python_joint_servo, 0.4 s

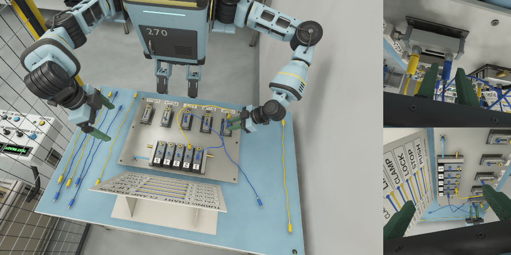R joints 116 10 -78 39 105 -98 -70, 623 -84 338, -9 36 -93, -97 -24 1, 110. L joints 103 74 -116 96 139 -53 -99, 409 337 79, 0 -71 -70, 100 -1 1, 28. Torso joints 471. Base. Camera 944 226 911, -51 -7 -86, -15 99 1
right.servo_j([2.020, 0.170, -1.354, 0.687, 1.838, -1.714, -1.215])
right.gripper.move(0.110)
left.servo_j([1.795, 1.292, -2.016, 1.679, 2.429, -0.929, -1.722])
left.gripper.move(0.028)
torso.move(0.471)
base.move(0.000, 0.000, 0.000)

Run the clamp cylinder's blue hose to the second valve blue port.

right.servo_j([2.020, 0.169, -1.354, 0.684, 1.838, -1.714, -1.217])
left.servo_j([1.932, 1.364, -1.950, 1.733, 2.284, -1.118, -1.568])
